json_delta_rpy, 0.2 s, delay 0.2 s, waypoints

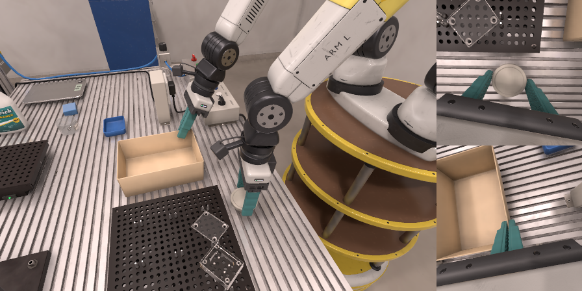R 705 -102 64, 46 3 -89, 2 -100 -3, 3. L 595 150 34, 6 -1 -100, -21 -98 0, 69. Camera 757 460 502, -21 -72 -66, -96 28 1

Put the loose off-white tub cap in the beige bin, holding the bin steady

{"right": {"position": {"x": -0.3, "y": -0.1, "z": -0.8}, "rotation": {"roll": 0.1, "pitch": 0.0, "yaw": 0.1}, "grip": 0.04}, "left": {"position": {"x": 11.3, "y": -17.2, "z": 82.5}, "rotation": {"roll": 0.0, "pitch": 0.3, "yaw": -7.0}, "grip": 0.59}}
